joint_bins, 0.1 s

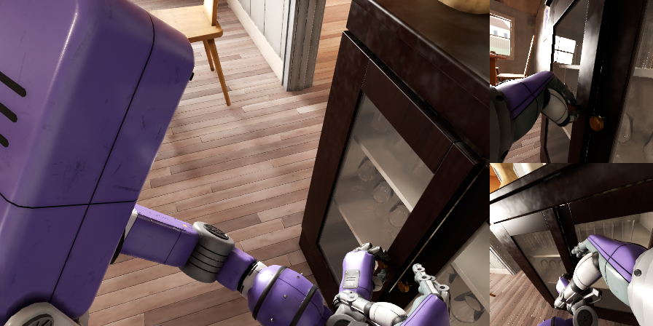R joints 83 35 -24 128 -129 74 -107, 566 -38 827, 11 76 -64, 99 -5 11, 96, tips 15 -12 123, 21 106 124, 4 106 125, -13 107 122. L joints 84 0 -62 65 136 95 -44, 706 66 603, 80 17 -57, -15 -87 -47, 14, tips 15 -32 123, 21 -62 125, 3 -61 126, -12 -58 122. Torso joints 155. Camera 317 -173 1314, 20 64 -74, 95 -31 -1

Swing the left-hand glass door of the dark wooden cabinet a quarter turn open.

128 128 128 128 128 128 128 255 128 128 128 128 128 128 128 128 128 128 128 128 120 140 125 152 127 130 123 0 128 127 128 128 128 128 128 128 128 128 128 128 128
